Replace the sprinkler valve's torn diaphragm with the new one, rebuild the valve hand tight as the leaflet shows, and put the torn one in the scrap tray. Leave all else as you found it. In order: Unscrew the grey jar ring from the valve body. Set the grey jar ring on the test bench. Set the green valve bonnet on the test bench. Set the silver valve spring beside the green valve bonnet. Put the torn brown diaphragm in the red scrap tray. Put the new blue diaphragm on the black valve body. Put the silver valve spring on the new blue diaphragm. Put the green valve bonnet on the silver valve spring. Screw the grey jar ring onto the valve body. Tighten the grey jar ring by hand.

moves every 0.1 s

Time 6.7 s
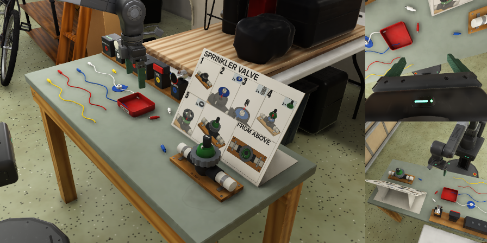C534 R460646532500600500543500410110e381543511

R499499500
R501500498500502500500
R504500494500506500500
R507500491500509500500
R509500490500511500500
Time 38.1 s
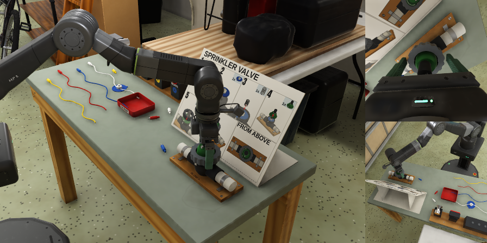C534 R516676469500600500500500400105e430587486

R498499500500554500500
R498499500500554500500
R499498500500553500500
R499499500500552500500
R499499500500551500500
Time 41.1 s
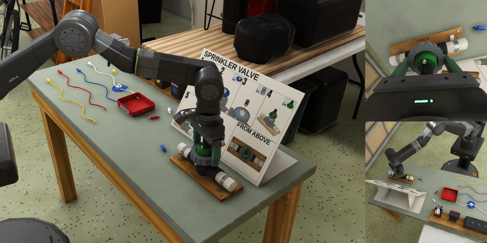C534 R516676469500600501452499588089e430588486

R498498500500491500500
R498498500500482500500
R498498500500476500500
R498497500500472500500
R498497500500468500500
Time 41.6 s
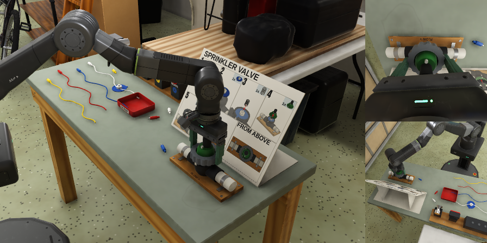C534 R516676469500600501426499567089e430588486

R498497500500465499500
R498497500500463499500
R498496500500462499500
R498496500500462499500
R499496499500462499500
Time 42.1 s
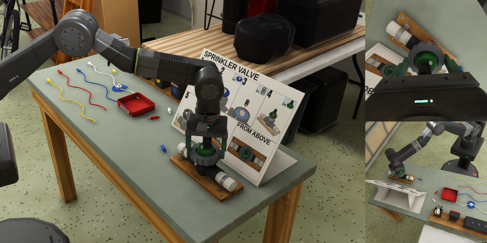C534 R516676469500600500400500507089e430587486

R499496499500463499500
R499496499500464499500
R499495500500466499500
R499495500500469499500
R499495500500474499500
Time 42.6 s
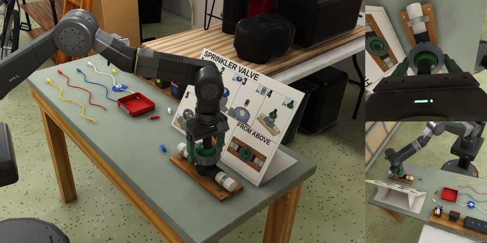C534 R516676469499600500413500451089e430587486

R499495500500479499500
R499495500500487499500
hold
hold
R500495500501492499500
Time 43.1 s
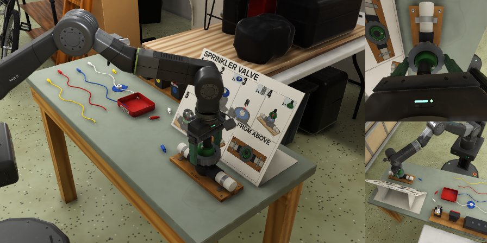C534 R516676469499600500428500430089e430587486

R499495500501482499500
R499495500500476499500
R499495500501472499500
R500495500501468499500
R500495500501466499500
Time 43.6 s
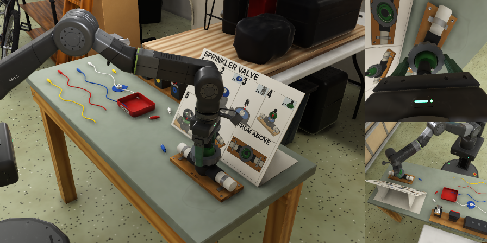C534 R516676469499600500466500406089e430587486

R500495500501464499500
R500495500501462499500
R500495500501462499500
R500495500501462500500
R500495500501463500500
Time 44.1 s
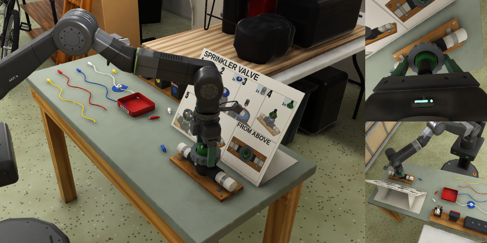C534 R516676469500600500533500406089e430587486

R499495501501464500500
R499495501501467500500
R499495501501470500500
R499495501501474500500
R499495501501479500500
